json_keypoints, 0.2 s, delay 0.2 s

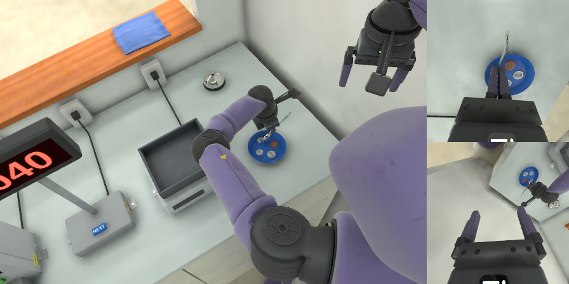R 323 65 418, 0 0 -100, 0 100 0, 68. L 436 244 58, 15 -15 -98, -80 -60 -3, 2. Camera -67 166 827, 46 27 -85, 27 -95 -15
{"right": {"points": [323.1, 65.3, 538.4, 322.9, 21.0, 418.5, 322.9, 109.0, 418.4]}, "left": {"points": [418.4, 262.4, 175.2, 427.6, 237.8, 57.6, 444.9, 250.9, 58.3]}}

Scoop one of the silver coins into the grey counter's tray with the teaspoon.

{"right": {"points": [322.8, 65.3, 538.5, 322.7, 21.2, 418.5, 322.8, 109.2, 418.4]}, "left": {"points": [420.2, 262.1, 175.0, 430.2, 238.1, 57.4, 446.1, 250.2, 58.0]}}
